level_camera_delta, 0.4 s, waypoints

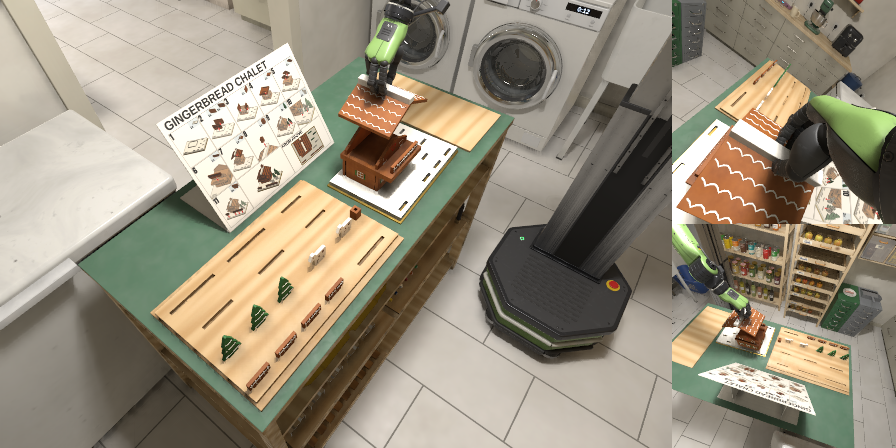R 108 571 861, 1 100 1, -59 1 -81, 16, tips 15 31 124, 24 62 125, 6 62 125, -10 43 56. Base. Camera 836, -1 78 62, 100 1 0

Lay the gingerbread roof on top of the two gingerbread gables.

R501499501500500500485t501515495i499492498m500493496r500500500 B523500500
